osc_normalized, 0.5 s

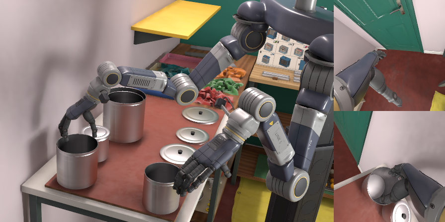R 675 -198 187, -11 1 -99, 99 -12 -11, 78, tips 15 0 125, 21 93 126, 4 93 125, -13 94 122, -28 95 107. L 456 301 301, 0 0 -100, -98 -19 0, 96, tips 15 29 113, 21 -123 113, 4 -123 114, -13 -124 111, -29 -119 91. Base. Camera 896 1106 910, -34 -84 -42, -94 33 9

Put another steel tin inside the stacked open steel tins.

[0.021, 0.024, -0.030, 0.000, 0.003, 0.014, -0.63, 0.000, 0.000, 0.000, 0.000, 0.000, 0.000, 0.000, 0.000, 0.000, 0.000, 0.000, 0.000, 0.000, 0.000, 0.000, 0.000, 0.000, 0.000, 0.000, 0.000, 0.000, -1.00, 0.000, 0.000, 0.000, 0.000, 0.000, 0.000, 0.000, 0.000, 0.000, 0.000, 0.000, 0.000, 0.000, 0.000, 0.000, 0.000, 0.000, 0.000]
